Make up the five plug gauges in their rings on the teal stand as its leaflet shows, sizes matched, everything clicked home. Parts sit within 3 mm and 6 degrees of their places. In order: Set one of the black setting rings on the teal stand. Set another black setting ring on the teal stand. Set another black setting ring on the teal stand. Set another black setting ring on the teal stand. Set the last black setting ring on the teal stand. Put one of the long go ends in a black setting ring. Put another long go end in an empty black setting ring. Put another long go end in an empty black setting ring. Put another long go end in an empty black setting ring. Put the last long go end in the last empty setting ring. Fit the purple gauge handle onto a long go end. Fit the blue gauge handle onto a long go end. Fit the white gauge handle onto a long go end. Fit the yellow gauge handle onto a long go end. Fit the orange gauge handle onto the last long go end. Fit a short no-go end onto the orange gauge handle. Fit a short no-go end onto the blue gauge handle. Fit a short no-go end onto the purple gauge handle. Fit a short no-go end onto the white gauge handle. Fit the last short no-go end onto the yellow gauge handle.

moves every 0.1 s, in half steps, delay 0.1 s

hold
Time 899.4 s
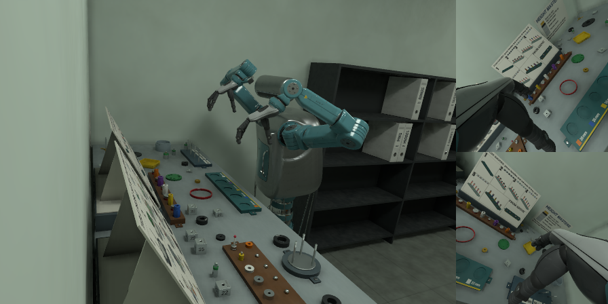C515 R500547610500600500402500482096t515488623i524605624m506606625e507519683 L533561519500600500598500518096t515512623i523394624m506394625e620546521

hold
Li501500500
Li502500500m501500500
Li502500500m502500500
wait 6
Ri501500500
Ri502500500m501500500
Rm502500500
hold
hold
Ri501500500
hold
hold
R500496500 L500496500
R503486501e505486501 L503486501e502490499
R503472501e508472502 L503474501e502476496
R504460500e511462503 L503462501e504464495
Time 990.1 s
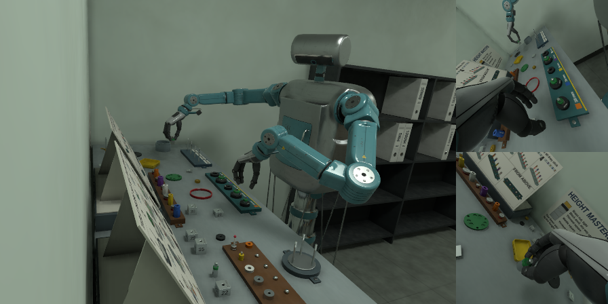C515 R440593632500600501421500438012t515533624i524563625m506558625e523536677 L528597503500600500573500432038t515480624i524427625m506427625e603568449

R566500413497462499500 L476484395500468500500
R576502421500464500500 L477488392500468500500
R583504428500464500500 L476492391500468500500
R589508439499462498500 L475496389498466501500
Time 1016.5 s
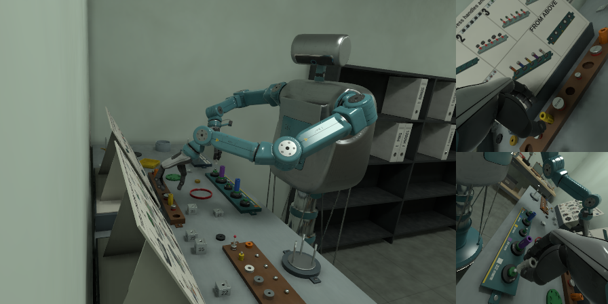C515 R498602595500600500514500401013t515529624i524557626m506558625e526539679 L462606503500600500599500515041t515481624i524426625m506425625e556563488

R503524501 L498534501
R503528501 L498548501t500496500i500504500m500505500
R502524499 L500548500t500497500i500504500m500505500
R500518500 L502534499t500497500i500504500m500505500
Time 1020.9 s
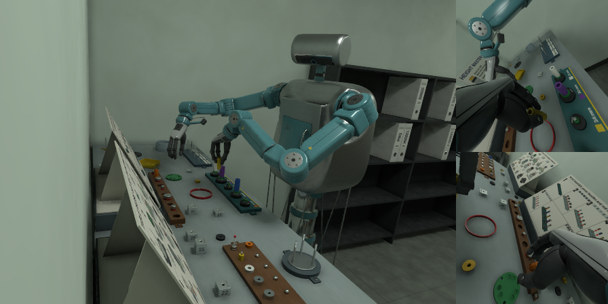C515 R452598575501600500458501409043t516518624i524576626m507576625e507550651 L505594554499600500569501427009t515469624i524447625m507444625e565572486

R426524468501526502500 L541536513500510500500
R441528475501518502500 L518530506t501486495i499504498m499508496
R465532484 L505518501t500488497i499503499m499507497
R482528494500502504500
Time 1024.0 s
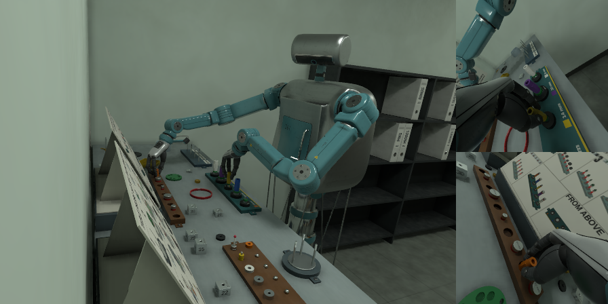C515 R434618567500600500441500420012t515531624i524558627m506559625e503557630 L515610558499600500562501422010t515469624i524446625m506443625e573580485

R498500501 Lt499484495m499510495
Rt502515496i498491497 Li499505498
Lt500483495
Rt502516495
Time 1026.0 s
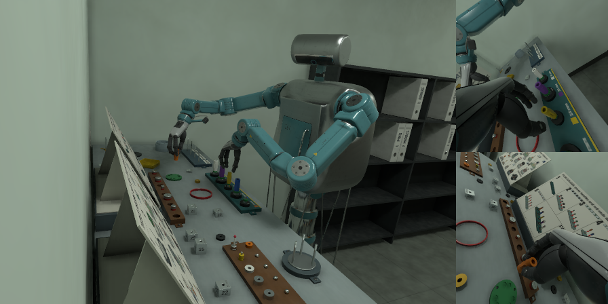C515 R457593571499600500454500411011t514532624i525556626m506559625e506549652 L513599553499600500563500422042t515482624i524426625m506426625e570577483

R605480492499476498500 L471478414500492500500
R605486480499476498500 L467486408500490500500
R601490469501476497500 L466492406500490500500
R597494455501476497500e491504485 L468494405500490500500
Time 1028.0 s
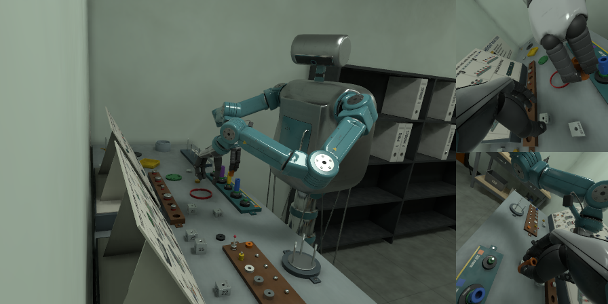C515 R515589521500600500509500400009t517533624i525555625m506559625e501556614 L494594499500600500575500434042t515482624i524425625m506425625e576565461

B504491500
B509478500
B515464500
B519456500
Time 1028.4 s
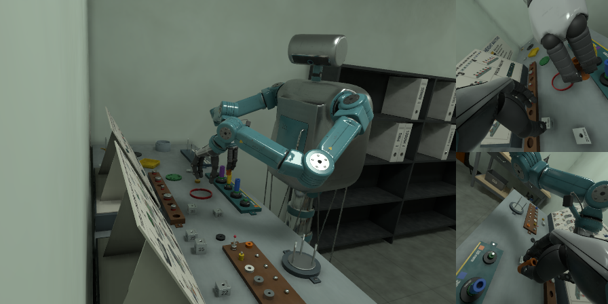C515 R511588525500600500509500400009t516533624i524555625m506560625e498556617 L490594503500600501575501434042t515482624i524425625m506425625e573565464

Ri498494498m499491496 B519456500
B516464500
B510477500
hold
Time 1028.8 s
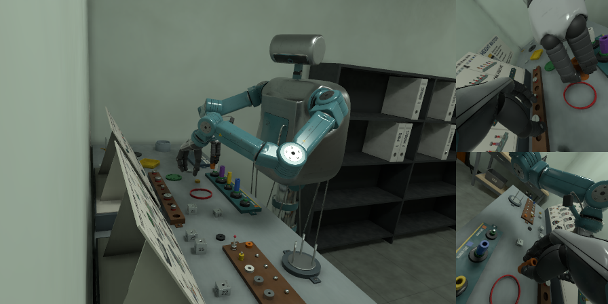C515 R496589539501600500509500400009t516533624i524555625m506560625e483556631 L475594517500600500575500434042t515482624i524425625m506425625e558565478

Rt498516495
hold
hold
hold
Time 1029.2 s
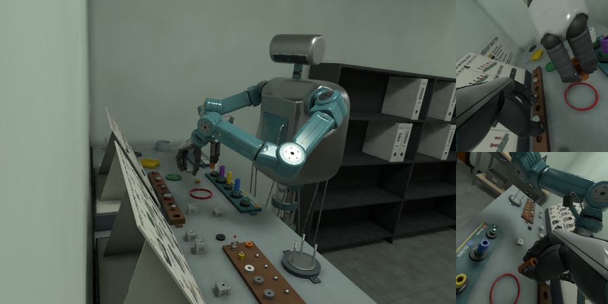C515 R496588539500600500509500400009t515533624i524555625m506560625e482556633 L475594517500600500575500434042t515482624i524425625m506425625e556565479

hold
hold
hold
hold
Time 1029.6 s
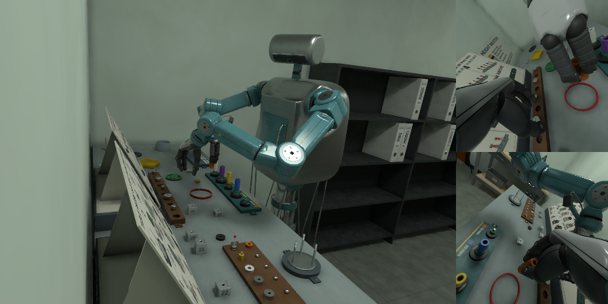C515 R496589539500600500509500400009t515533624i524555625m506560625e482556632 L475594517500600500575500434042t515482624i524425625m506425625e556565479

R515500491500498500500 L494500483
R537500480500496500500 L488500461500498500500
R559500466500488500500 L478500434500496500500
R576500456500482500500 L472504419500494500500
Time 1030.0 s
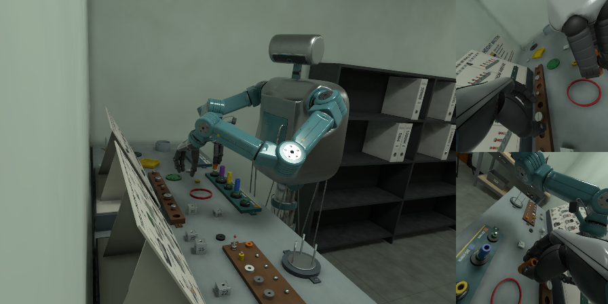C515 R501589536500600500512500401009t515533624i524555625m506560625e482557630 L473594512500600500576500435042t515482624i524425625m506425625e556564479

R586502450500478500500 L473512421500492500500
R591504449500476500500 L477526432498492501500
R584514454500476500500 L482546448498494501500
R572526461498478501500m500490495 L488560465498494501500
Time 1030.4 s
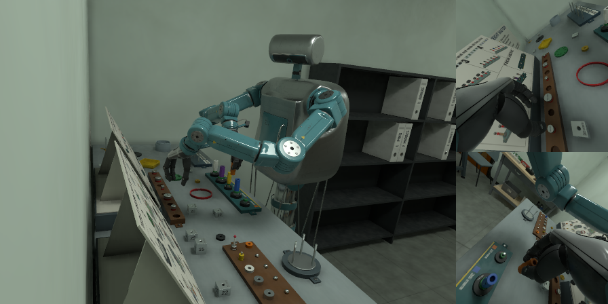C515 R520589526500600500528500404009t515533624i524555625m506560625e486558616 L467598496500600500579500439042t515482624i524425625m506425625e555561478

R554540469498482501500 L494556483
R539548479500488500500 L498538492
R522544489499494498500 L501520497
R509532495 L500506500500500500500
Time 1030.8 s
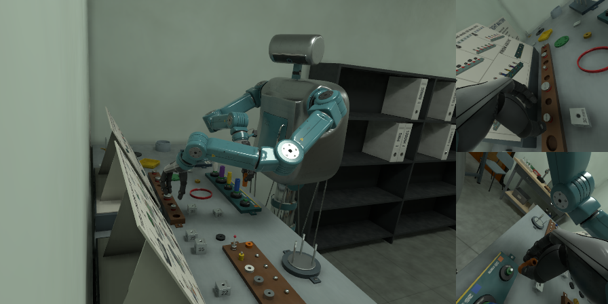C515 R530598520500600501539501408009t515533624i524555625m506560625e492561607 L466608492500600500580500440042t515482624i524425625m506425625e554564480

R502518499500498500500
hold
hold
hold
hold
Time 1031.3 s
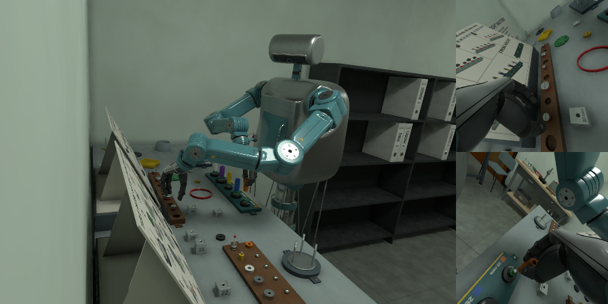C515 R531601520500600500540500408009t515533624i524555625m506560625e493563607 L466609492500600500580500440042t515482624i524425625m506425625e554564480

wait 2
R503512501 L500516500t500494500i500504500m500504500
R505526504 L498534501
R505528504 L499548503t500495500i500504500m500504500
R502522503 L499548503t500496500i500504500m500504500
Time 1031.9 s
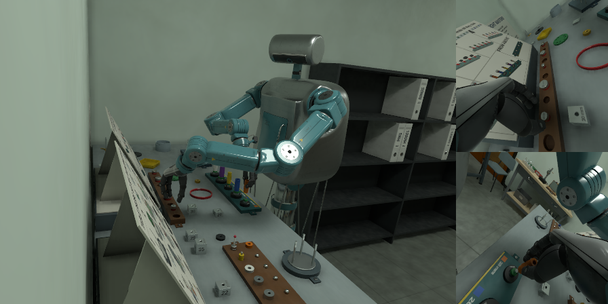C515 R531604520500600500540500408009t515533624i524555625m506560625e494565608 L466612492500600500580500440035t515478624i524428625m506428625e554565481

R503516501t499516494i499495498 L500536500t500496500i500504500m500504500
R502512499 L500516500i500504500m500504500
R500506500 L500506500t500496500i500504500m500504500
R500502500 Lt499496500i500504500m500504500
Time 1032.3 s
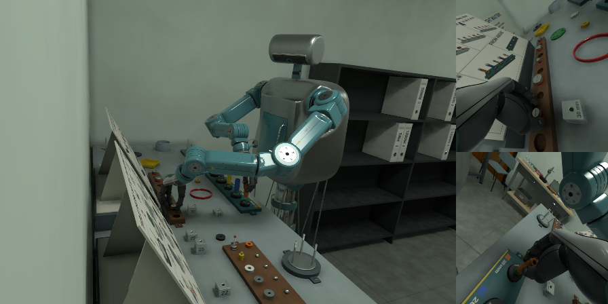C515 R532608520500600500540500408009t514533624i524555625m506560625e495567608 L466619493500600500580500440026t516474624i524433625m506433625e554567483

Lt499496500i500504500m500504500
R500500500 Lt500496500i500504500m500504500
Lt500499500i500504500m501504500
Lt500501500i500504500m501504500
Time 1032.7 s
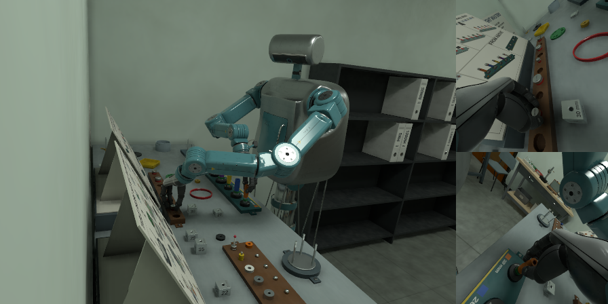C515 R532608520500600500540500408009t514533624i524554625m506560625e495567608 L466620493500600500580500440016t515469624i524438625m506439625e554567483

Li500504500m500504500
R500502500 Li500504500m500505500
R500508500 Li500505500m500505500
R500512500 Li500503500m499500500
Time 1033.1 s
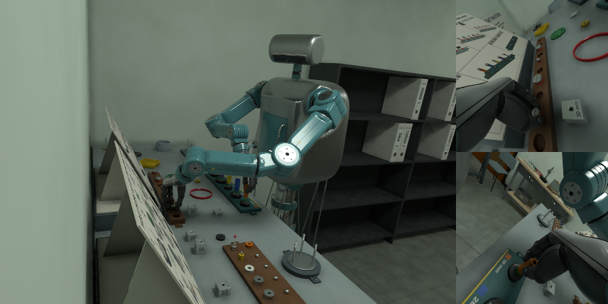C515 R532608520500600500540500408009t514533624i524554625m506560625e495567608 L466620493500600500580500440014t515471625i524442625m507443625e554567483

R500512500 Lt501492498i499502499m499502498
R500510500 Lt501485496i499504498m499504497
R500510500 Lm500505498
Lt501489497i499505498
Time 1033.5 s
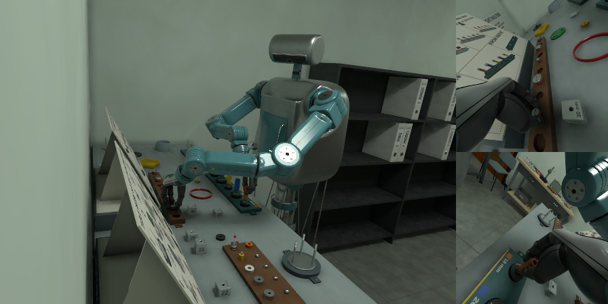C515 R532610520500600500540500408009t514533624i524554625m506560625e496568609 L466620493500600500580500440011t515469624i524443625m506444625e554567483

Ri499497499m500489495 Lt501489497i498506498m500505498
hold
hold
hold
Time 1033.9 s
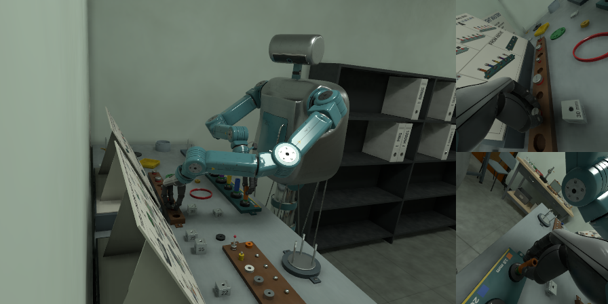C515 R532610520500600500540500408009t514533624i524554625m507560625e496568609 L466620493500600500580500440010t515468624i524443625m506444625e554567483

hold
R499506503t500509498i499498500m499494498 L500482500
R499504503t500501500i500499500m500499500 L502462499
R498502501t500499500i500501500m500501500 L506444494
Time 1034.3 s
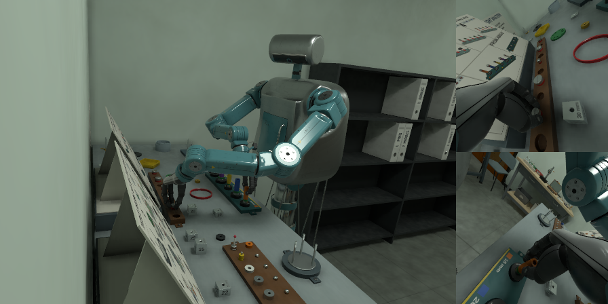C515 R532610520500600500540500408011t514532624i524555626m506560625e496568609 L466616493500600500580500440010t515468624i524443625m506444625e554566482

R500498500t500499500i500502500m500502500 L515434491500502500500
R500482500t500498500i500503500m500502500 L531434481500506500500
R500462500t500498500i500503500m500502500 L547440474500510500500
R492440502t500493500i500512500m500507500 L563448469502514499500t501488496i499508497m500506497
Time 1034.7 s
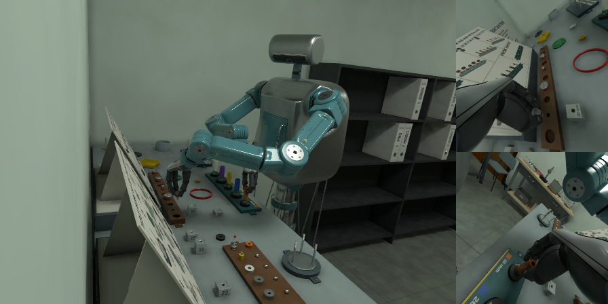C515 R532608520500600500540500408015t514530624i524557625m507563625e495567608 L471604490499600499579500438010t515468624i524443625m506444625e557564477

R483430506500502500500t501488500i500517500m500512500 L575454466502516499500t501486496m500507497
R462438514500504500500t501485500i500519500m500515500 L588462468502518499500t501484495i498509496
R442454524500508500500t501491500m500510500e467468530 L600468472501520497500e578486455
R421474532500512500500 L606474485499522498500i498508497e585486460
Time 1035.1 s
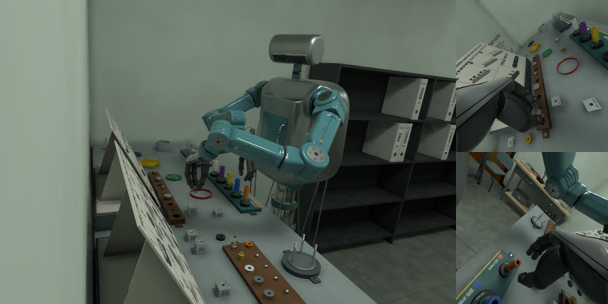C515 R526594522500600500538500408044t515517624i524576626m507577625e491561609 L488594483499600500571500429010t515468624i524443625m506444625e570562468

R407490536500514500500t500499500 L607480503502522499500e590488467
R401498537500516500500 L604490525502522499500
R397500539500518500500 L598494546502522499500
R396500540502518499500 L587498566501522497500
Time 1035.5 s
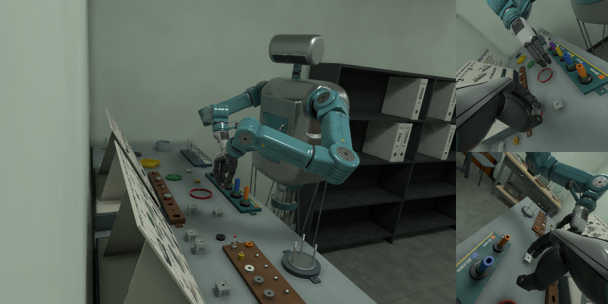C515 R506592530500600500528500404050t515515624i524579625m507579625e485558620 L510591485499600499559500419010t515468624i524443625m506444625e589559461

R396500540502516499500 L574502584501520497500
R396500540501516502500 L560506595502520499500
R396502540501518502500 L549508599503520498500
R396502540500518500500 L537510595502516499500
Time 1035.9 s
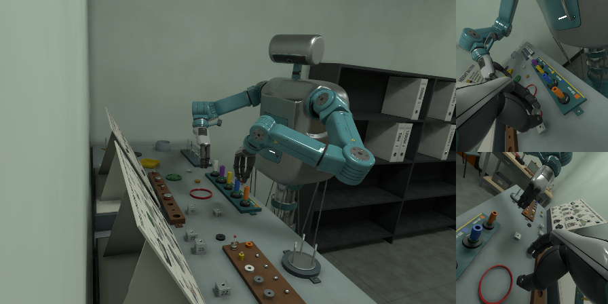C515 R481592540500600500514500401050t515514624i524579625m507579625e481555634 L527591506500600499544499410010t515468624i524443625m506444625e599559460

R396500540500518500500 L526510585502510499500
R396500540501518502500 L516512561
R397500539501518502500 L507512535
R404504535500516500500 L504510514
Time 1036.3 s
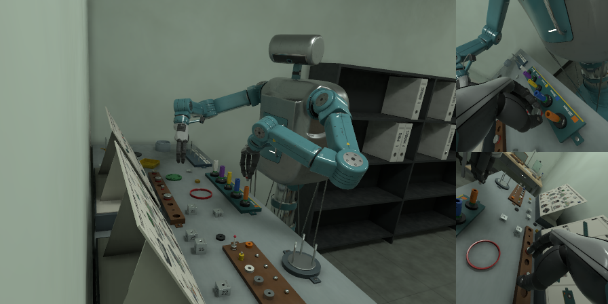C515 R461592548500600500502500400050t515514624i524579625m507579625e480553638 L530593519500600499540499408010t515468624i524443625m506444625e597563462

R414508531498514501500 L500504504
R428520528501512502500
R442536524501510502500 L500498500
R460554515501508502500
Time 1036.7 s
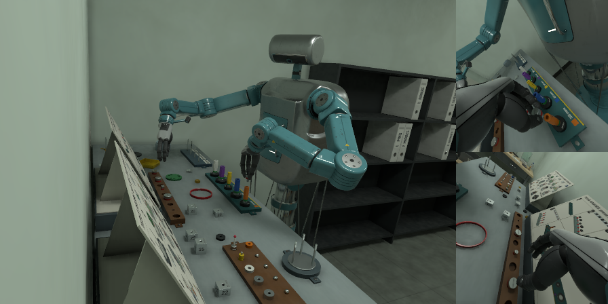C515 R443595554500600500492500400050t515514624i524579625m507579625e480552639 L531594520500600500540500408010t515468624i524443625m506444625e597564463

R475564508500506500500
R487556506
R495538503
R500520500499500503500
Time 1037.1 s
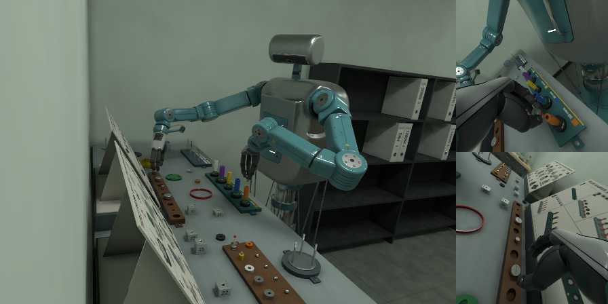C515 R438607556501600500489500401050t515514624i524579625m507579625e481556637 L531594520500600500540500408010t515468624i524443625m506444625e597564463

hold
hold
Lt503485496
hold
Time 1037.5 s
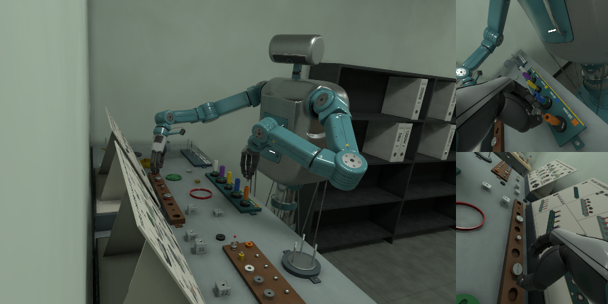C515 R439609556500600500489500401050t515514624i524579625m507579625e482557636 L531594520500600500540500408010t515468624i524443625m506444625e597564463

hold
hold
R500518500t500506500i500495500m500495500 L500514500t501490497i498507498m499505498
R500536500e505506492 L498526501
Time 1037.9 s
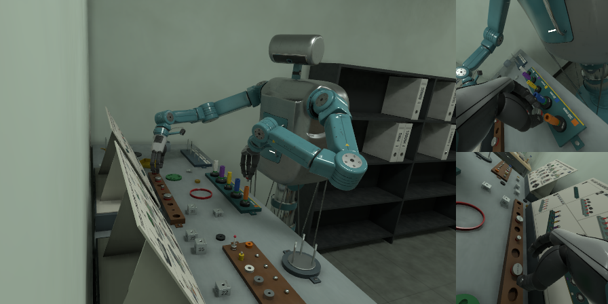C515 R438609556500600500489500401049t515515624i524579625m507579625e482557636 L531594520500600500540500408010t516468624i524443625m506444625e597564463

R500546500t500505500i500495500m500495500e505510490 L499526503
R500546500t500504500i500495500m500495500 L500522500m500505498
R500536500t500504500i500494500m500495500 L500516500
R499516498t500504500i500495500m500495500 L500512500
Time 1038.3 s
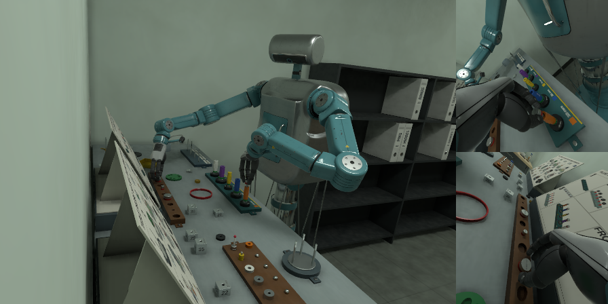C515 R439619556500600500489500401036t515521625i524572626m507572625e483559634 L531600520500600500540500408010t516468624i524443626m506445625e599565464

R500506500t500504500i500494500m500495500
Rt500505500i500494500m500495500 Lt500488497i499507497
R500502500t500505500i500494500m500495500 Lt500487496i499508497m500505497
Rt500505500i500494500m500495500 Lt500485495m500506497
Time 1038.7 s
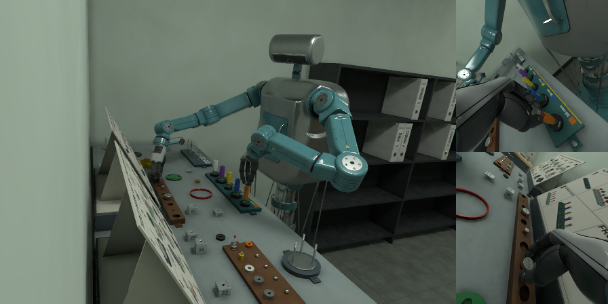C515 R438620556500600500489500401024t515526625i524565626m507565625e484560634 L531601520500600500540500408010t515468624i524443625m506445625e599566464

Rt500501500i500499500m500495500 Lt501484495i498508497
Rm500498500 Lt501487496i498507497
Rt500508498i499495499m500498499 Lt501488497m500505498
Rt501514496i498492497m499495497 L500508500t501486496i498508497m500506497
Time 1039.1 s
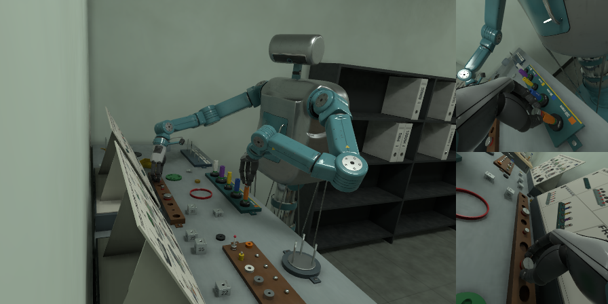C515 R438620556500600500489500401021t515527625i524564626m507562626e484560634 L531601520500600500540500408009t515468624i524443625m506444625e599566464

Rt501514496 L500514500t501485495
Ri499492498 L500516500t501484495m500507497
Rm500495498 L500516500i498508497
L502516499
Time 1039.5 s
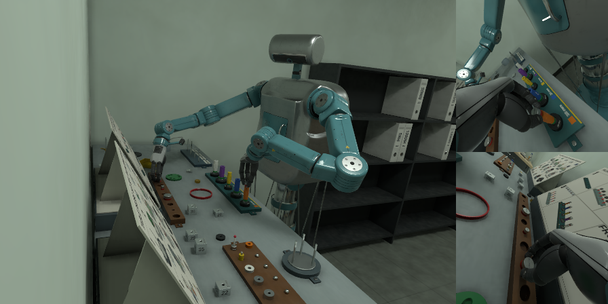C515 R439620556500600500489500401018t515529624i524563626m506562625e484560634 L530602520500600500540500408009t515468624i524444625m507444625e599566464

L501514497m499507497
hold
hold
L502510499
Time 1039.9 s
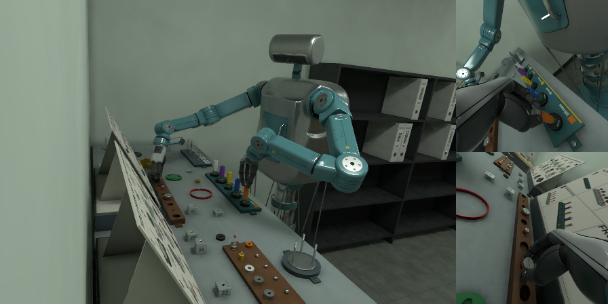C515 R439620556500600500489500401018t515529624i525562626m506562625e484560634 L530603520500600500540500408009t515468624i524444625m506444625e600567465

hold
hold
R500480500 L502508499t501492498i499504499m500503499
R501460502 L501506497t500499500i500501500m500501500
R507440503 L501502497t500501500i500499500m500499500
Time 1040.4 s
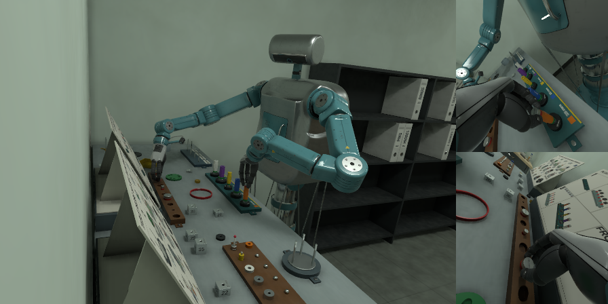C515 R439617556500600500489500401018t515529624i525562626m506562625e484560634 L530603520500600500540500408010t515468624i524443625m506444625e599567465

R518430503500496500500t502514496i498491497m500494498 L499498498t500501500i500498500m500498500
R535428507500490500500t502515496 L496488498t500502500i500498500m500497500
R551436511501486497500t502517495i498490496m500493497 L491478494t500502500i500498500m500497500
R568446515501480497500t503518495i498489497m499492497 L470478481t500508500i500490500m500489500
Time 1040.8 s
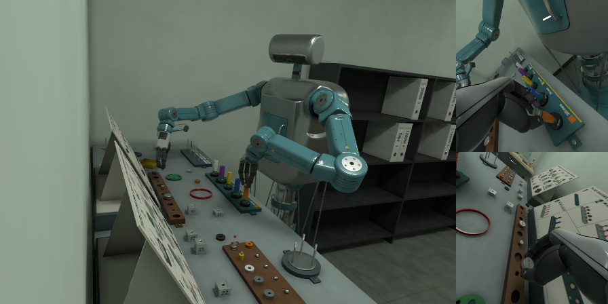C515 R444603557499600500493500400018t515529624i524562626m507562625e482556641 L530601519500600500540500408015t515471624i525441625m506442625e599566464

R581454514500474500500i498490497 L444484466500496500500t500512500i499485500m500484500
R592464509500472500500e500490535 L422490456500488500500t500516500i499482500m500481500
R601472504501470497500 L405492452500480500500i500487500m500487500
R607480498501470497500 L395496458500476500500t501505500i500493500m500493500
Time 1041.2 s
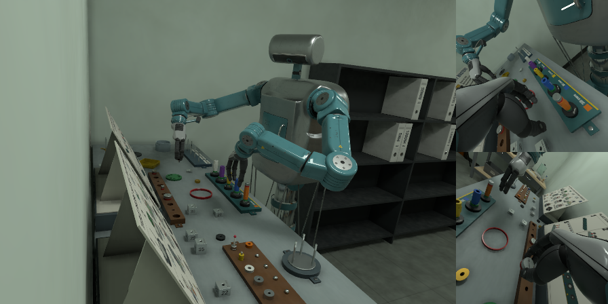C515 R462594560499600500512500401018t515529624i524562626m506561625e482554649 L517598512500600500545500411047t515485625i524423626m506423625e591566465

R611486491501468497500 L391498468498474501500
R612490484499468498500 L390500480498474501500
R611494475499468498500 L388500489498474501500
R607498468501468497500 L386504501498472501500
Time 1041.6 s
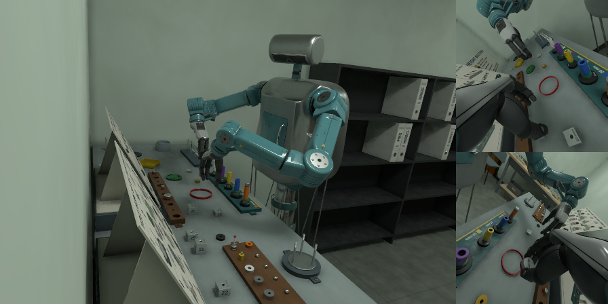C515 R485591557499600500534500406018t515529624i524562626m506561625e482555650 L493598506501600501561500421054t515487625i524419625m506419625e575567469

R604500460501470497500 L387508510499472503500
R602502452500470500500 L390514523499474503500
R597506448500470500500 L397520530497476502500
R587508447500478500500 L414530531497480502500
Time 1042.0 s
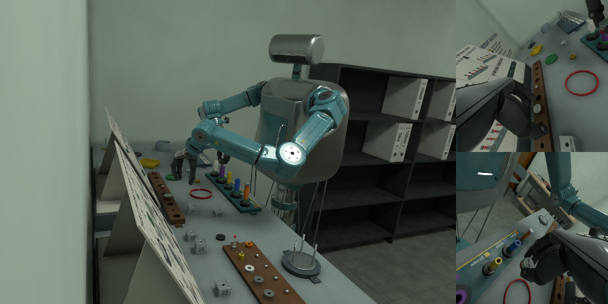C515 R510591547500600500557500418018t515529624i524562626m506561625e483558634 L467601510501600500576499435053t515487625i524419625m506419625e552564483

R573510451499486498500e512506434 L432536527499486503500
R551512464 L459536518
R529514478 L480530510
R513510490500500500500 L493520504
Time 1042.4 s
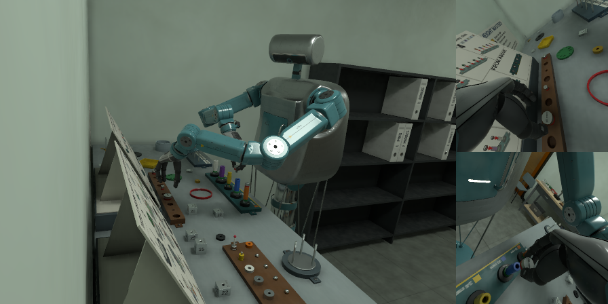C515 R521594539500600500562500422018t515529624i524562626m506561625e485559624 L457607513501600501580500440053t515487625i524419625m506419625e546563490

hold
hold
hold
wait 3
R500512500 L500518500t500493500i500505500m500505500
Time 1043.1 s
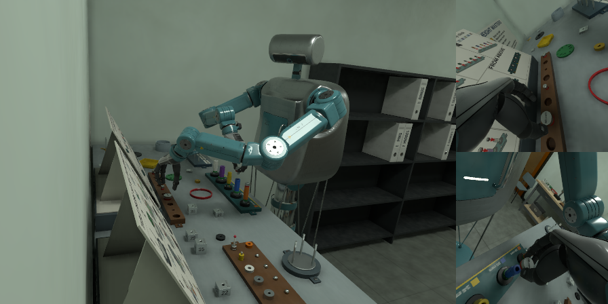C515 R522595539500600500562500422018t515529624i524562626m506561625e485560623 L457609514500600500580500440053t515487625i524419625m506419625e545564491

R502524499 L500536500
R501526497t502518495i498489496m500494497 L500546500t500494500i500505500m500505500
R499522498 L500546500t500495500i500505500m500505500
R500516500 L500534500t500496500i500505500m500505500
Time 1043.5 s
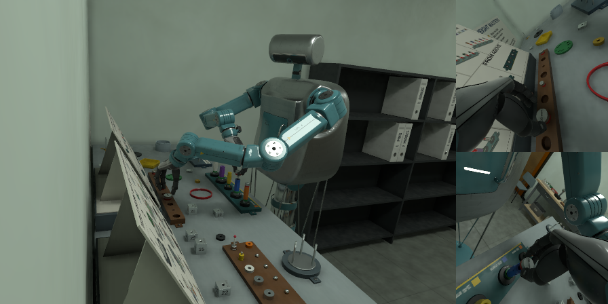C515 R522598538500600500562500421018t515529624i524562626m506561625e486562623 L457615514500600500580500440042t516481625i524424626m506424625e545566493

R501512502 L500518500t500496500i500506500m500505500
R500506500 Lt500496500i500506500m500505500
L500504500t499495500i500506500m500504500
Lt499495500i500506500m500505500
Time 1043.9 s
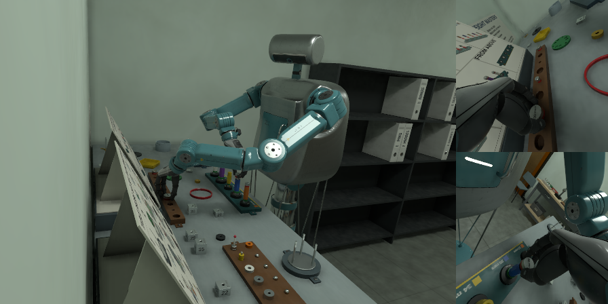C515 R523601538500600500562500421018t515529624i524562626m506561625e487563624 L457620514500600500580500440031t516476625i524431626m506430625e545567494

Lt499500500i500506500m500505500
R500502500 Li500501499m500505500
Lt500501499i500500499m500502500
L500500500t501490498i499504499m500501499
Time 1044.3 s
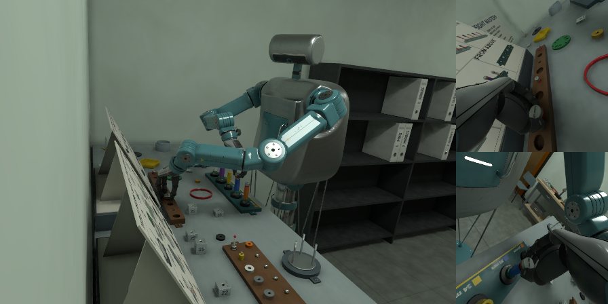C515 R523601538500600500562500421018t515529624i524562626m506561625e487563624 L457620514500600500580500440026t515476625i524436625m506436625e545567494

R500508500 Lt502483496i499508498m500503498
R500514500 Lm500504498
R500516500 Lt501487497i499508498m500505498
R500518500
